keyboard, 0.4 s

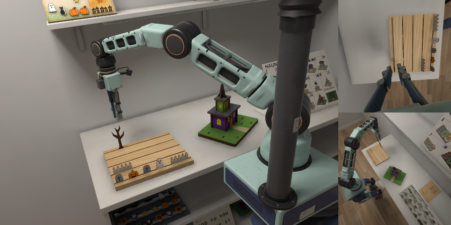R -264 458 967, 1 100 0, 58 -1 -81, 20. Base. Camera 650, -4 44 90, 100 10 0

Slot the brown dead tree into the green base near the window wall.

> a13 f17 s3 e11
